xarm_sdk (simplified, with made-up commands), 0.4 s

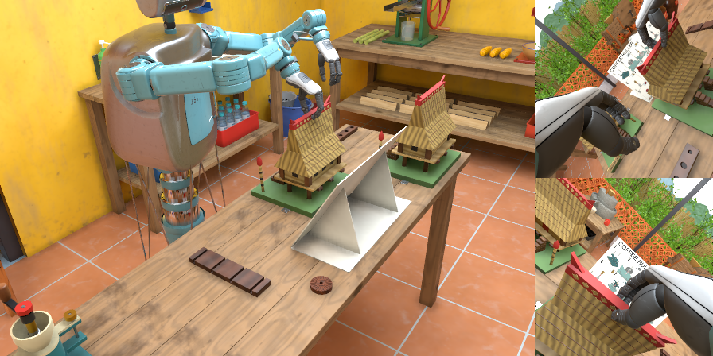R 521 -2 1048, 3 1 -100, 94 -35 3, 14, tips 14 32 125, 23 61 126, 6 61 125. L 528 263 1072, 0 0 -100, -75 66 0, 36, tips 15 -21 124, 23 -72 125, 6 -72 125. Base. Camera 820 -1407 1641, -27 82 -50, 96 28 -5
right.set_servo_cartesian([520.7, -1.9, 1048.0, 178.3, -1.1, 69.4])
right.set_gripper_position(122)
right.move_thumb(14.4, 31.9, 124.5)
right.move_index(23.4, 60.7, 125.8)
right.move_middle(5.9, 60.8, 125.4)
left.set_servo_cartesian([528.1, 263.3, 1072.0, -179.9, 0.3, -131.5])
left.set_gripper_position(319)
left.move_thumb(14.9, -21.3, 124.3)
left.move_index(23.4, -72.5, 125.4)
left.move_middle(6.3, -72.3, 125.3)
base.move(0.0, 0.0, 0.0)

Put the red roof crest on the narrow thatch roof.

right.set_servo_cartesian([520.7, -1.9, 1046.9, 178.5, -0.9, 69.4])
right.set_gripper_position(177)
right.move_thumb(14.6, 28.6, 124.1)
right.move_index(23.4, 64.3, 125.7)
right.move_middle(6.0, 64.4, 125.4)
left.set_servo_cartesian([528.5, 263.4, 1072.0, -180.0, 0.3, -131.5])
left.move_thumb(14.9, -21.4, 124.3)
left.move_index(23.2, -71.8, 125.4)
left.move_middle(6.3, -71.6, 125.3)
